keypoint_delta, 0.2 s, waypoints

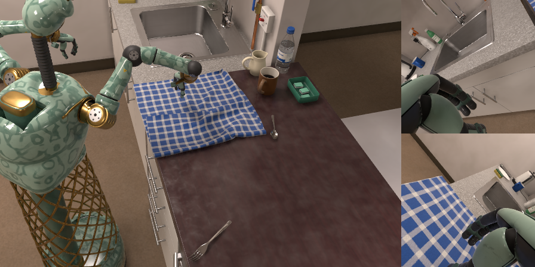R -22 1091 1280, 0 100 -1, -38 1 92, 38, tips 13 14 105, 18 65 106, 3 64 105. L -481 1070 1459, 0 100 0, -62 0 -78, 22, tips 13 -22 105, 18 -57 106, 4 -57 106. Camera 1173, 4 72 69, 100 -5 0

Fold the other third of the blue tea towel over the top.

R465504537495501516503501485t500507499i500494499m500498500 L499500501497501496502501503t500500500m500501499
